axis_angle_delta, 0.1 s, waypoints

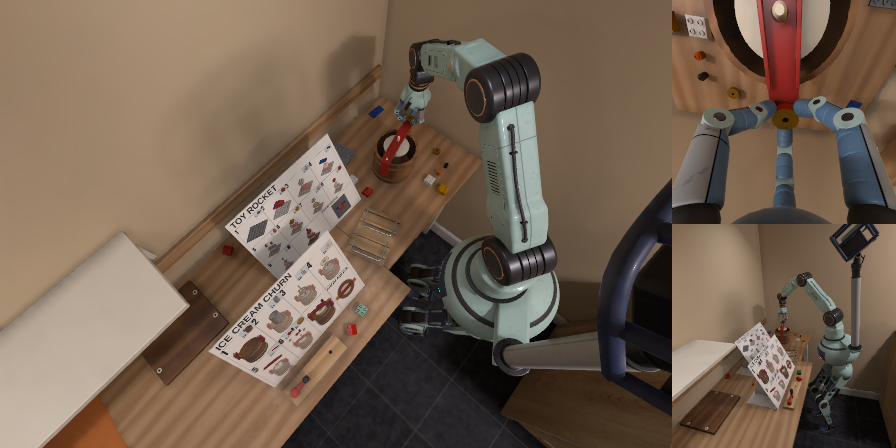R 275 -481 967, 0 -1 -100, 67 -74 0, 22, tips 0 -17 146, 17 10 146, -17 11 146. Base. Camera 306 299 1861, 13 -35 -93, -97 -24 -4

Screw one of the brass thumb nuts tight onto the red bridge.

position: 0.0 0.0 -0.2; rotation: 0.00 0.00 -1.00 54.7; gripper: 0.7; thumb: 0.0 1.2 -0.6; index: -1.8 -0.8 -0.9; middle: 1.6 -1.0 -0.9
base: 0.0 0.1 0.0
